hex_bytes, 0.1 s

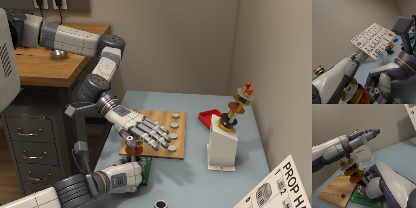R -59 611 744, 15 36 92, 99 -12 -11, 6, tips 22 33 124, 17 63 125, 6 45 63, -10 43 56, -21 42 51. L -45 557 705, 36 88 -31, -66 47 58, 29, tips 56 -104 74, 26 -143 96, 4 -153 102, -18 -144 98, -40 -123 85. Base. Camera 1475, 0 50 87, 100 -1 0

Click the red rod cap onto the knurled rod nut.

800800800800800800FFF7F97DC8117FF82080A8008008008008008008008008007FD806812800800800B037F37FA800800800800800800800800800800800800800800800800
